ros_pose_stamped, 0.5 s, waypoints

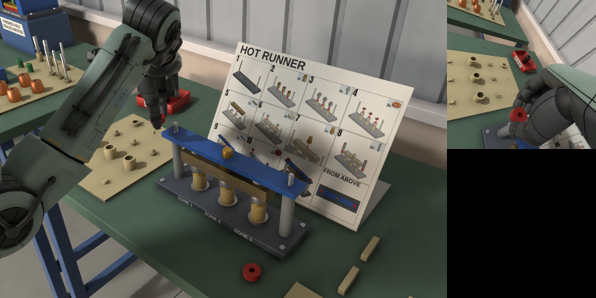R 352 335 192, 1 1 -100, 10 100 1, 23, tips 20 34 148, 31 76 150, 8 77 149, -13 51 68. Base. Camera 341 -407 597, 16 81 -56, 98 -20 -1
pose: {position: {x: 0.3518, y: 0.3353, z: 0.1917}, orientation: {x: 0.049, y: 0.999, z: 0.003, w: 0.002}}
gripper: {position: 0.0232}
thumb: {thumb_x: 0.0199, thumb_y: 0.0342, thumb_z: 0.1483}
index: {index_x: 0.0307, index_y: 0.0764, index_z: 0.1500}
middle: {middle_x: 0.0080, middle_y: 0.0766, middle_z: 0.1494}
ring: {ring_x: -0.0134, ring_y: 0.0513, ring_z: 0.0675}
base: {forward: 0.0000, left: 0.0000, turn_left: 0.000}

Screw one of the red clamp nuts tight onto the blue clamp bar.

pose: {position: {x: 0.3875, y: 0.3471, z: 0.2029}, orientation: {x: -0.090, y: 0.996, z: -0.001, w: 0.002}}
gripper: {position: 0.0089}
thumb: {thumb_x: 0.0207, thumb_y: 0.0432, thumb_z: 0.1464}
index: {index_x: 0.0299, index_y: 0.0717, index_z: 0.1489}
middle: {middle_x: 0.0080, middle_y: 0.0721, middle_z: 0.1477}
ring: {ring_x: -0.0133, ring_y: 0.0511, ring_z: 0.0672}
